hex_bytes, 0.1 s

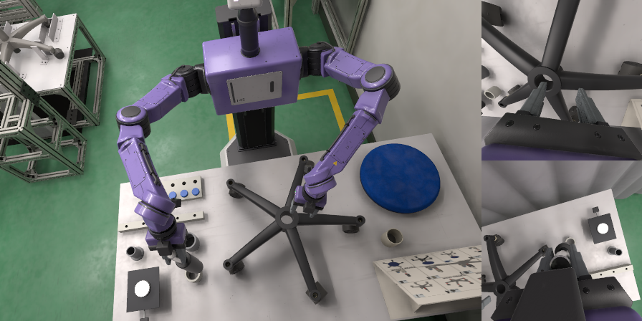R -263 852 131, 2 91 -42, -100 0 -5, 32. L 117 1018 308, -17 98 -13, 97 14 -19, 58. Base. Camera 1211, -8 89 45, 100 9 0

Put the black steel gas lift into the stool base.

82174271982F8047A8FEA80082D7F78597DC925623800800800
